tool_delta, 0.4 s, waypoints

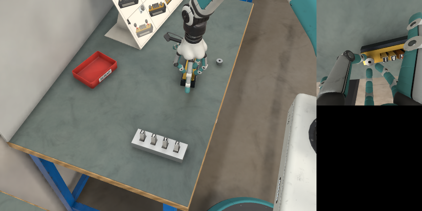R 117 856 822, 1 100 0, 99 -1 16, 32, tips 0 -24 146, 113 -36 129, 14 19 147, -14 19 147, -113 -37 129. Base. Camera 1783, 0 80 61, 100 0 0

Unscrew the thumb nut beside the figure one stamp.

R500500505500500592499t500499500i500499500m500500500r500500500l500500500 B500500500
